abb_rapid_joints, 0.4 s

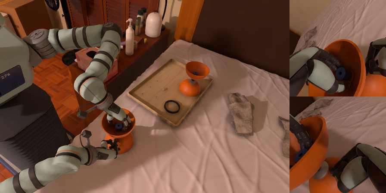R joints 82 32 -55 85 -125 47 -106, 615 120 51, -27 85 -45, 94 13 -33, 0, tips 18 37 68, 15 36 103, 5 37 62. L joints 115 64 -84 112 96 -102 128, 606 154 114, 0 0 -100, -94 -34 0, 34, tips 13 -16 104, 18 -63 105, 3 -63 105. Torso joints 81. Base. Camera 837 -127 687, -29 61 -74, 85 52 9
T_ROB_R: MoveAbsJ [82.4,31.6,-55.3,84.8,-124.8,47.4,-105.6], vmax, fine, tool0;
T_ROB_R: g_MoveTo 0.0;
T_ROB_R: Set_thumb [17.6,36.6,67.5];
T_ROB_R: Set_index [15.2,36.0,103.1];
T_ROB_R: Set_middle [4.9,36.6,62.2];
T_ROB_L: MoveAbsJ [115.4,63.8,-84.4,111.6,96.2,-102.3,128.1], vmax, fine, tool0;
T_ROB_L: g_MoveTo 34.4;
T_ROB_L: Set_thumb [12.8,-15.8,104.3];
T_ROB_L: Set_index [17.8,-62.7,105.3];
T_ROB_L: Set_middle [3.3,-62.8,105.1];
Set_torso [81.4];
Set_base [0.0,0.0,0.0];

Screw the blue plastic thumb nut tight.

T_ROB_R: MoveAbsJ [82.2,31.2,-55.8,84.4,-125.2,47.3,-105.6], vmax, fine, tool0;
T_ROB_R: Set_thumb [17.8,36.9,68.3];
T_ROB_R: Set_index [12.2,49.0,107.1];
T_ROB_L: MoveAbsJ [115.2,63.9,-84.2,111.0,95.9,-102.0,127.4], vmax, fine, tool0;
T_ROB_L: g_MoveTo 34.2;
T_ROB_L: Set_thumb [13.0,-15.6,104.3];
T_ROB_L: Set_index [17.7,-63.2,105.3];
T_ROB_L: Set_middle [3.2,-62.7,105.2];
